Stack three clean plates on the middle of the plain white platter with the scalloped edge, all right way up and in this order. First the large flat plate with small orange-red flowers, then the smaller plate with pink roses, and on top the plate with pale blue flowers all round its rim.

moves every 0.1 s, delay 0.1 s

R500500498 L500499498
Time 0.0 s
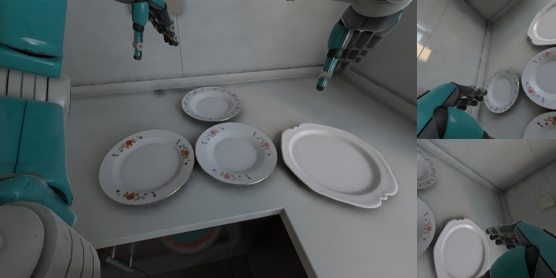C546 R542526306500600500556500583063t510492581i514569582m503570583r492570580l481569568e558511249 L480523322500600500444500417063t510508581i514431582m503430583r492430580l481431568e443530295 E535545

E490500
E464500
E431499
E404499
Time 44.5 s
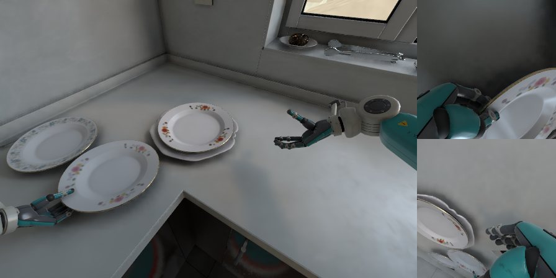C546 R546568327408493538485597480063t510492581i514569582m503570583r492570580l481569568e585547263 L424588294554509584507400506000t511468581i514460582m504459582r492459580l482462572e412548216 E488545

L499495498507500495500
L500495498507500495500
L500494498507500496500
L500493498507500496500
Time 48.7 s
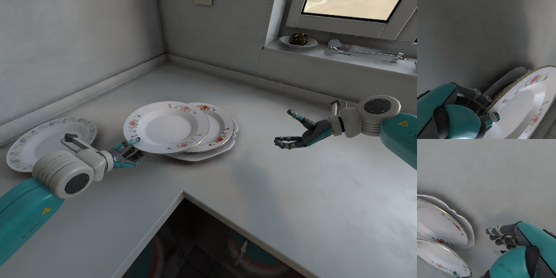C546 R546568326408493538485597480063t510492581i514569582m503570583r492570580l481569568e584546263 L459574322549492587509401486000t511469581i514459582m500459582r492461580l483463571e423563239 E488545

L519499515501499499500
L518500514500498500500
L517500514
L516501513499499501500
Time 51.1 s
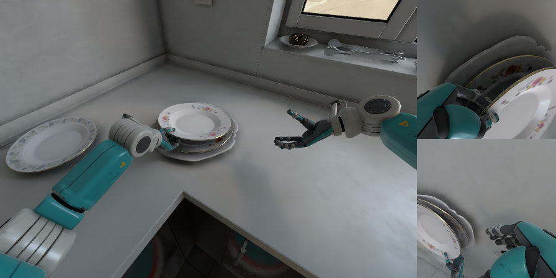C546 R546568326408493538485597480063t510492581i514569582m503570583r492570580l481569568e584546262 L476581337545514588514401508000t509469581i513460582m500459582r491461580l483463571e443563259 E488545

L500500497493499502500
L499500497493500502500
L499500498493500502500
L499500498493499503500
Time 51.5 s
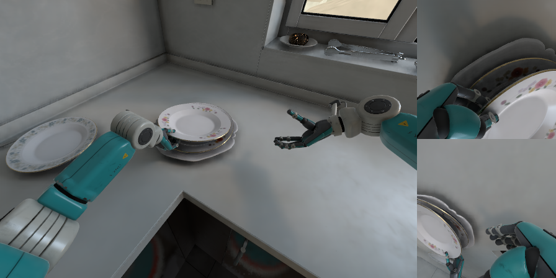C546 R546568326408493538485597480063t510492581i514569582m503570583r492570580l481569568e584546262 L476582337544525586518403519000t509469581i513461582m500460582r491461580l483463571e444561262 E488545

L500499498493499503500
L499499498494500502500
L499500497494500502500
L500500497494499502500
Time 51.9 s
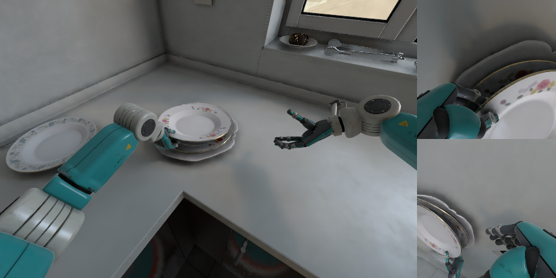C546 R546568326408493538485597480063t510492581i514569582m503570583r492570580l481569568e584546262 L475583337542535584522407528000t509469580i513461582m500461581r491461580l482462571e446558264 E488545

L500500497495499502500t505470475i500520489m503512493l500502500
L499501498496500502500
L499500498496500502500
L499499498497500501500t504471476m502511494l500504499
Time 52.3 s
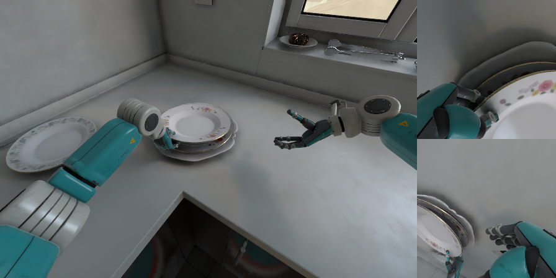C546 R546568326408493538485597480063t510492581i514569582m503570583r492570580l481569568e584546262 L476583337540542581524410535000t510468580i513461582m501461582r491461580l482462572e448556266 E488545

L500499498
hold
hold
hold
L500499498497499501500t501483491i500511496m501506498r500502499l501501500
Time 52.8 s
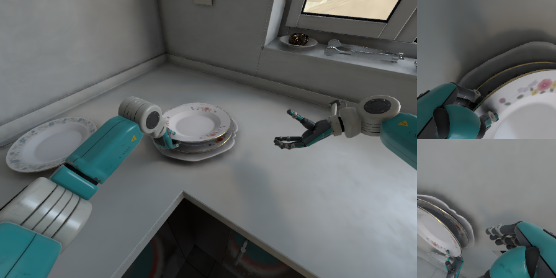C546 R546568326408493538485597480063t510492581i514569582m503570583r492570580l481569568e584546263 L476583337540544580525410537000t510468580i513460582m502461582r491461580l482463572e449555267 E488545

L500498498495499502500t499500500i500501500m500501500r500501500l500499500
L500497499495500502500t500502500i500498500m500498500r500498500l500498500
L500497500495500502500t500504500i500496500m500496500r500496500l499496500
L499497500495499502500t501514501i500489500m500489500r500490500l499492500
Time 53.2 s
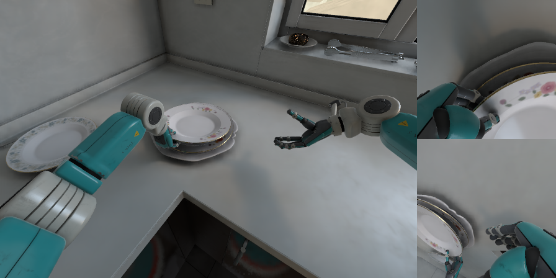C546 R546568326408493538485597480063t510492581i514569582m503570583r492570580l481569568e584546263 L476583337539550578527413542001t509470581i513459582m502459582r491460580l482460572e451553268 E488545

L499497498495499502500t500523501i500482500m500482500r500485500l499484500
L499498498495500502500i501487500m500487500r501488500l501485499
L500498498495500502500t500512500i501496500m501495500l502486497
L500499498495499502500i501501500l503491497
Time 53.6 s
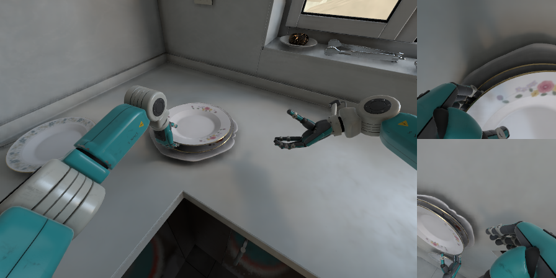C546 R546568326408493538485597480063t510492581i514569582m503570583r492570580l481569568e584546262 L476583338537557574529418548036t510489582i513443583m502443583r491445580l481443572e455550270 E488545

L499499498495499502500
L500499498495500502500l502500500
L499498498496500502500l502502501
L497497496l502503501
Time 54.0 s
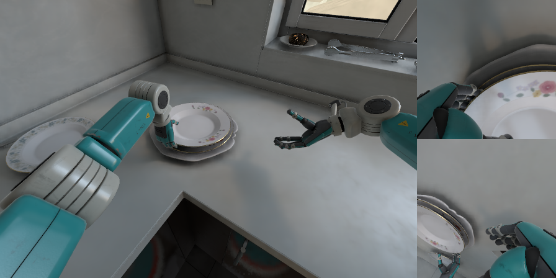C546 R546568326408493538485597480063t510492581i514569582m503570583r492570580l481569568e584546262 L476583338534563569532423555041t510494582i514443583m503444583r492443580l483434569e461545272 E488545

L496497492i500502500l501504501
L495498491500500501500l500504502e486504499
L496498491l500504501e489500499
L497499492l500503501
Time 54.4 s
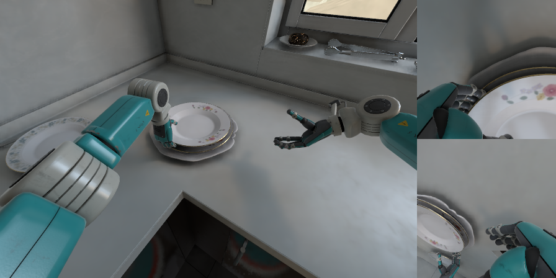C546 R546568326408493538485597480063t510492581i514569582m503570583r492570580l481569568e584546262 L475583337533565568533424556041t510494582i514443583m503443583r492443580l484438571e460544272 E488545

L497499492l498502501
L496499493r500501500
L497499493
L497499493l500501500
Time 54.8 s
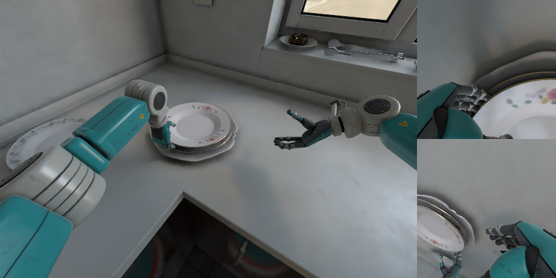C546 R546568326408493538485597480063t510492581i514569582m503570583r492570580l481569568e584546262 L474583335533565568533424556041t510494582i514444583m503443583r492443580l482441572e455546271 E488545

L497499493
L497499493
L497500493i500499500
hold
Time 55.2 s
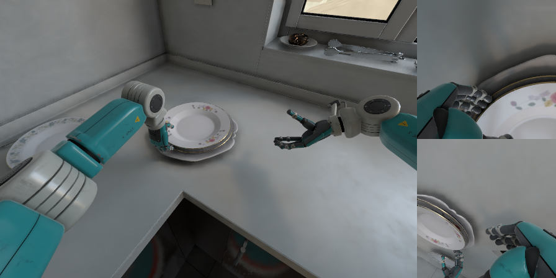C546 R546568326408493538485597480063t510492581i514569582m503570583r492570580l481569568e584546263 L473583334533565568533424556040t510494582i514445583m503443583r492444580l482442572e452547270 E488545

hold
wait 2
L499499497
L498499497
hold
